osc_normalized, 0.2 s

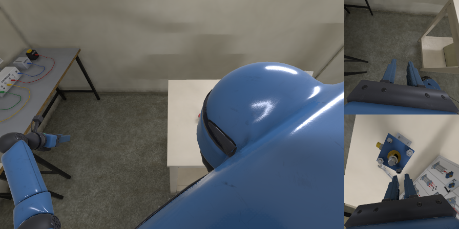R 32 -859 170, 0 -4 -100, 99 -12 0, 18. L 723 9 207, 31 -48 -82, -84 -54 0, 30. Base. Head -48 52. Camera 81 -57 876, 41 -46 -79, -74 -67 0

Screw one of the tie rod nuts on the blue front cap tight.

[0.076, 0.010, 0.001, 0.016, 0.024, 0.715, 0.61, 0.000, 0.000, 0.000, 0.000, 0.000, 0.000, 0.35, 0.000, 0.000, 0.000, 0.000, 0.000]
